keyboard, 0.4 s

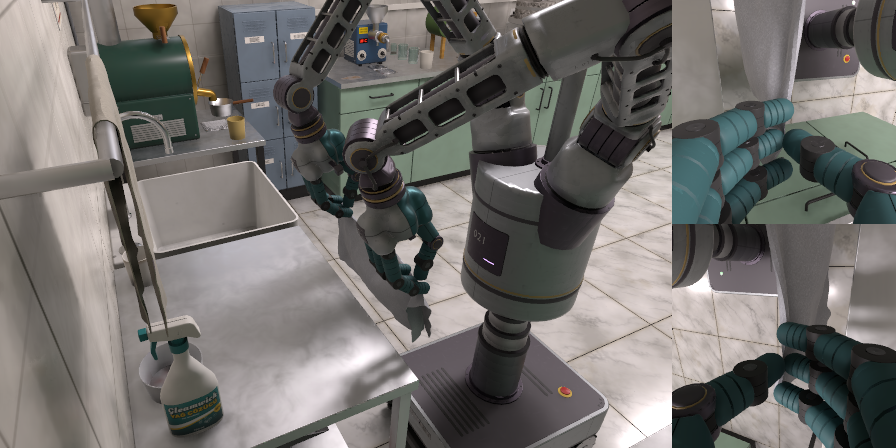R 16 645 1180, 34 93 17, -84 38 -40, 0, tips 0 -14 231, 37 5 233, 0 11 236, -37 0 233. L 170 645 849, 34 93 15, 84 -37 39, 0, tips 0 13 231, 37 -2 233, 0 -12 236, -37 -2 233. Camera 1695, 0 52 86, 100 0 0

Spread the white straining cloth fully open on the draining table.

-
